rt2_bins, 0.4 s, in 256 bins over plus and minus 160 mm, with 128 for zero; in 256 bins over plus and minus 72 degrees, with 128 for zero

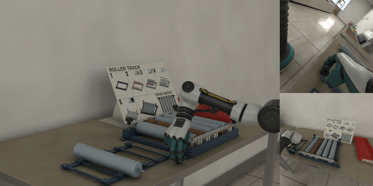R 517 -165 24, 0 0 -100, 8 100 0, 23, tips 15 26 124, 26 64 126, 6 65 125, -10 43 55, -22 42 51. Base. Camera 101 1214 532, 38 -90 -19, -92 -40 5

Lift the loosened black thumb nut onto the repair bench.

0 128 128 134 128 128 128 118 127 115 127 127 142 127 129 142 128 128 127 133 128 126 130 128 128 128
